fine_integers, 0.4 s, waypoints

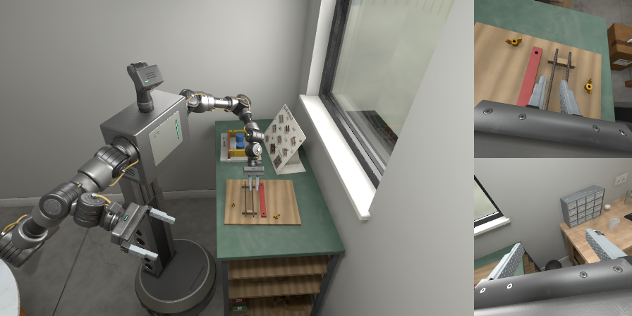R 460 -473 557, 93 21 -31, 21 -98 -1, 110. L 460 241 107, 28 -62 -73, -91 -42 0, 24. Base. Camera 853 -840 1229, -32 71 -62, 91 42 0
46041,-47332,55665,-24287,-2517,-17523,11000,46014,24089,10706,21922,-14024,8639,2365,0,0,0

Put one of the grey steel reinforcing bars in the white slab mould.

46031,-47340,55668,-24283,-2516,-17527,11000,46704,22018,3600,21920,-14029,8608,2365,0,2,0
